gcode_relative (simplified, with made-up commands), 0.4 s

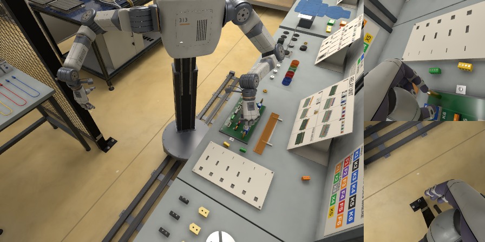R 62 -582 102, -66 24 -71, 67 -24 -71, 96, tips 15 -12 123, 21 106 124, 4 106 125, -13 107 122, -28 104 102. L 417 212 107, -2 0 -100, -100 6 2, 12, tips 15 -28 124, 15 -66 125, 7 -43 74, -10 -41 66, -21 -39 60. Base. Camera 984 -191 910, -62 9 -78, 17 99 -2

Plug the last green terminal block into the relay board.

T2 G91 G1 X70.7 Y-13.3 Z-27.2 A0.2 B-0.8 C-25.0 S12.4
